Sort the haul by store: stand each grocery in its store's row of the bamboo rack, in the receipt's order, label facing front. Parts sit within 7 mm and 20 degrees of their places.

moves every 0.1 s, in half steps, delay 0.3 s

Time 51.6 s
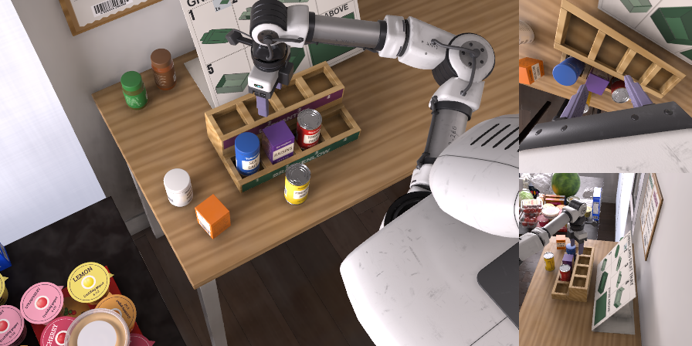C561 R504766445503600498534500594066e592722433

R449498500500462498504
R449500500500460498500e449484503
R449500500500460498500e451478500
R451500502500462498500e451486500
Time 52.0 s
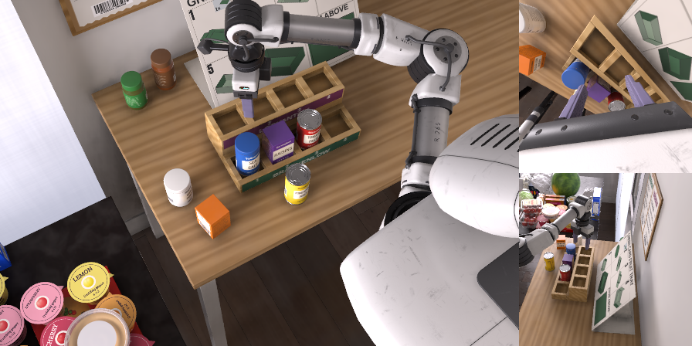C561 R494766445505600499506501600070e582722436

R451500502500462498500
R451500502502460498500
R451498502502460498503
R453498502502460498500
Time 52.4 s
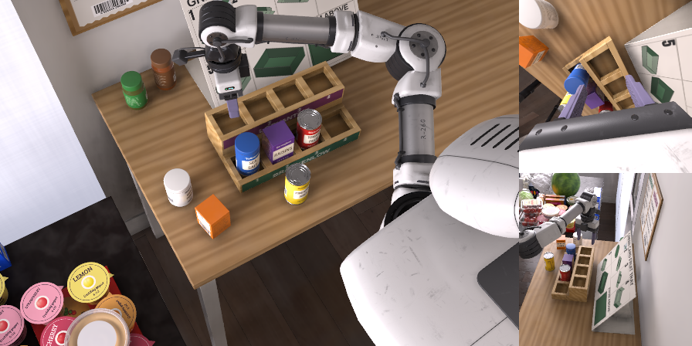C561 R484766445507600501478501598070e571720437

R453498504500462498500
R453498502500462498500
R453500502502460498500
R453500502504460499500
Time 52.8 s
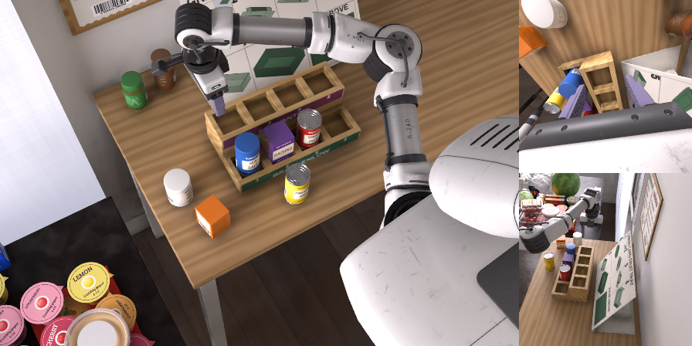C561 R474765445508600504451501587070e560720437

R453500504502460498500
R452502508502462498500
R453506512502462498500
R459510517504460499500
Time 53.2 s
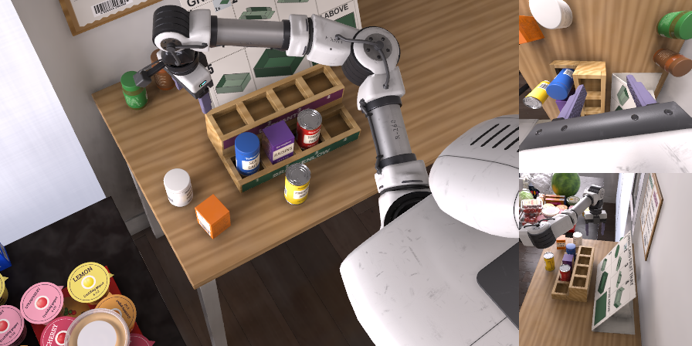C561 R464765446508599507429501571073e550721436

R464512522504460499500
R465514527506460499500
R465514528506462499500
R463514528504462499500
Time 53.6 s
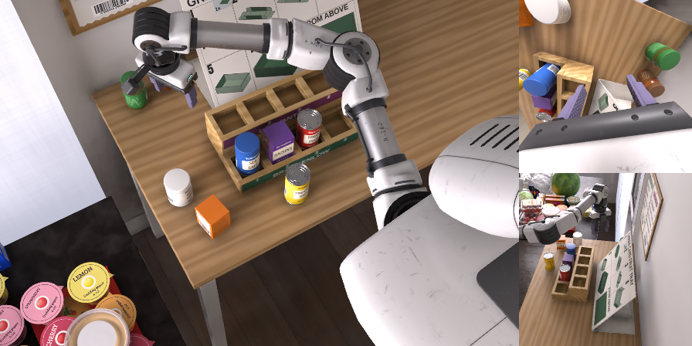C561 R455767449507599511412501548073e541722435

R463514528504460499500
R463516528506460499500
R463516528506460501500
R463516528506462501500
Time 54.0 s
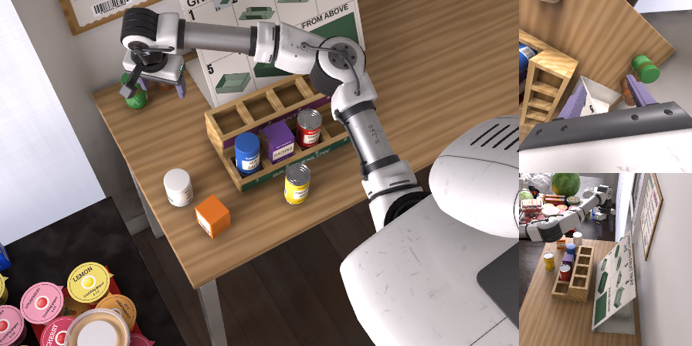C561 R448769454504599516402501522073e535724433

R465516528506462501500
R465516528506460501500
R465516528506460501500
R465514527506462501500
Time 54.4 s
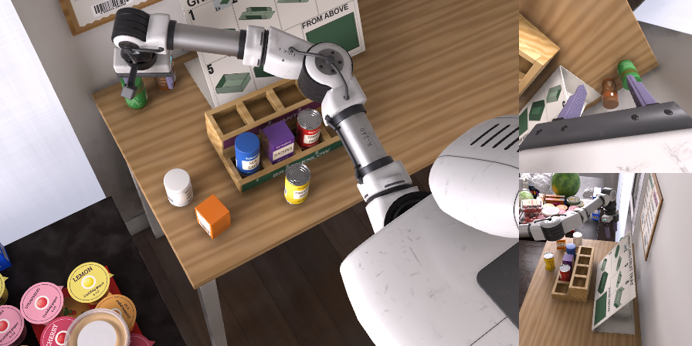C561 R440773460500598520400501494073e530726432

R463514524504462503500
R466512523504466503500
R472510520504472503500
R482506511504482501500
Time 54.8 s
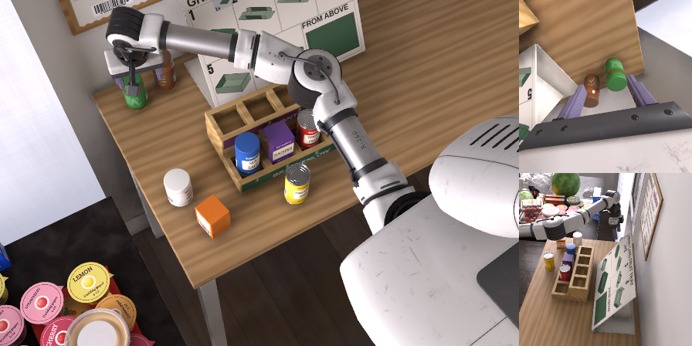C561 R433776466493597523406501467073e525729430

R491504507502490500500
hold
hold
hold
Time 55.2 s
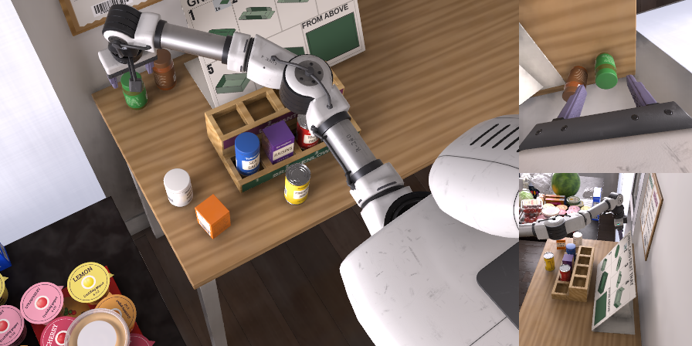C561 R428778469488597523413501451073e521731429

R500500502
R498504502
R498514502
R497522504
R494530509
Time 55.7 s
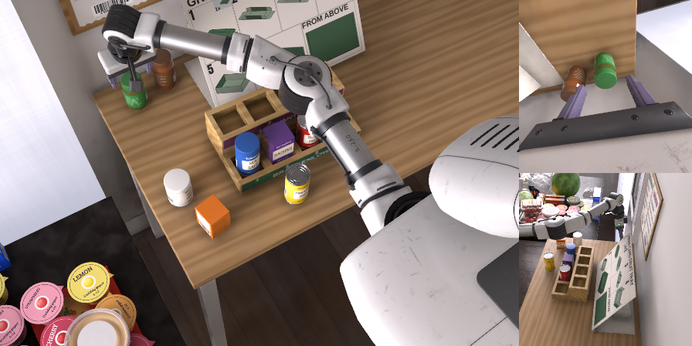C561 R428778469488597523413501450073e521732429

R492536511
R494540511
R496540510
R495540507
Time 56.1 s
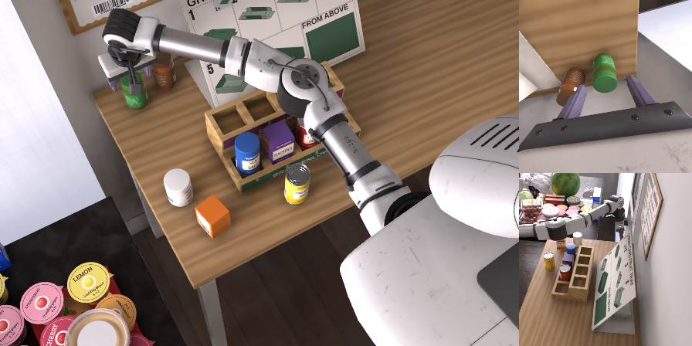C561 R427783470488597523413501450073e520734428

R495540505
R495536507
R497528508
R497516504
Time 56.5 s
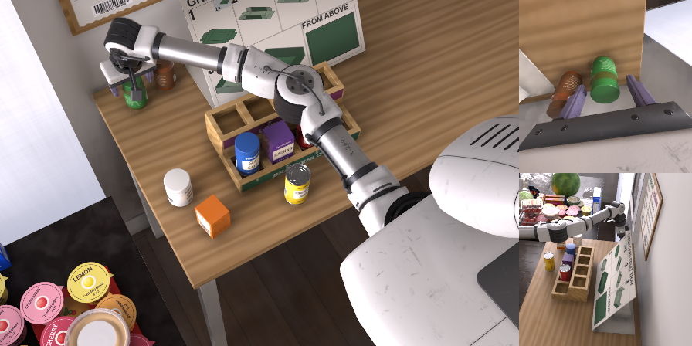C561 R426791472488597523413501450073e518738428

R500508502
hold
hold
R500500500
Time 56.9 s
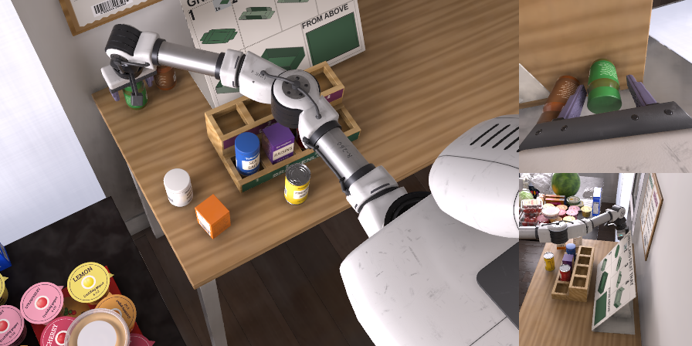C561 R425796473488597523413501450073e517741427

hold
R500500500500500500493
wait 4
R500500500500500500493
hold
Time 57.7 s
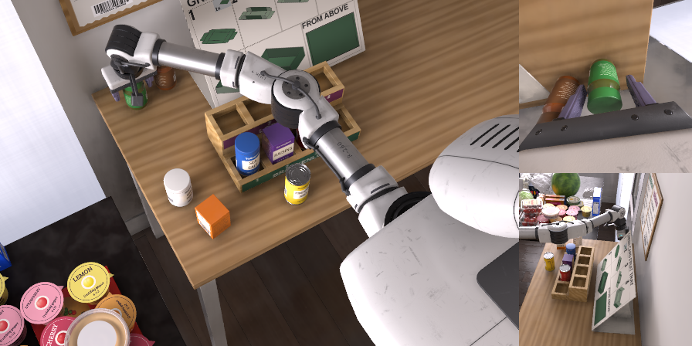C561 R425797473488597523413501450066e517741427

R500500500500500500493
hold
R500500500500500502493
hold
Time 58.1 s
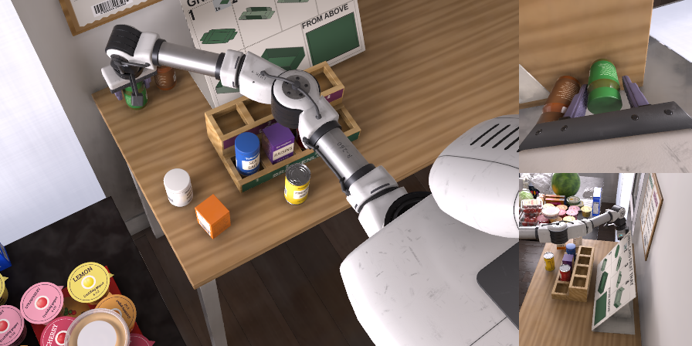C561 R425796473488597523413501450053e517741427

R500500500500500500500
hold
R498500500500500500493
R500500500500500500504
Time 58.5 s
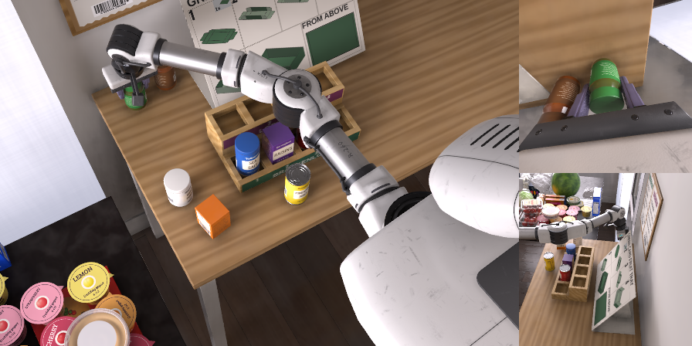C561 R425796473487597523413500450050e518741428

hold
hold
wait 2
R500498498
R500492498
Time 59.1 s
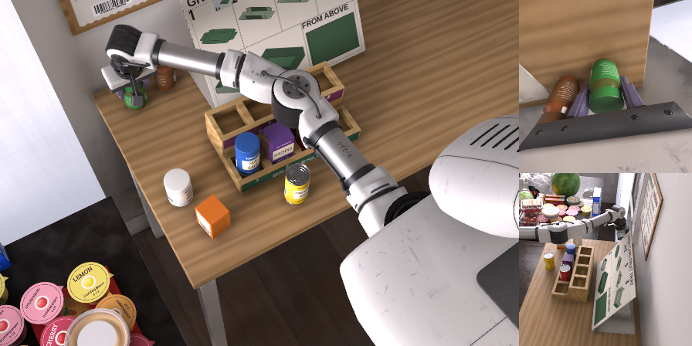C561 R425796473488597523413501450050e517741428

R501480496
R503466494
R506454491500502500500
R508446487500504500500
R515450484500514500500
